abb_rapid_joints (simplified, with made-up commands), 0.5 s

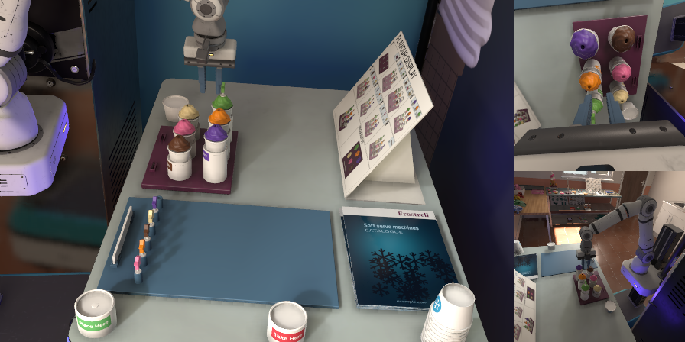R joints 9 17 104 12 60 -97, 547 -35 215, 2 18 -98, -99 13 0, 24. Torso joints 501. Camera 496 -1275 853, 11 81 -57, 99 -10 6
MoveAbsJ [8.8,16.8,104.4,11.9,59.6,-97.2], v10, fine, tool0;
g_MoveTo 23.7;
Set_torso [501.3];

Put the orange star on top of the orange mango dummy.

MoveAbsJ [24.0,16.7,108.4,11.2,58.4,-112.5], v300, fine, tool0;
